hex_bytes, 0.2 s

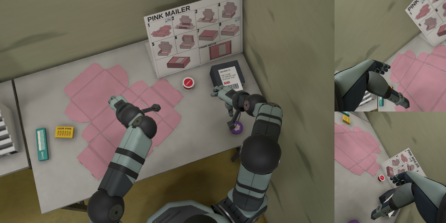R 203 1099 407, 0 100 0, -60 0 80, 81, tips 13 -10 103, 18 89 104, 3 89 105, -11 90 102. L -144 1058 368, 0 100 0, 60 0 -80, 81, tips 13 10 103, 18 -89 104, 3 -89 105, -11 -90 102. Base. Camera 2143, 0 95 33, 100 0 0

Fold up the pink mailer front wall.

7FD8068038008008000008008008008008008008008008008008008008047F9803800800800000800800800800800800800800800800800800A316BA86D
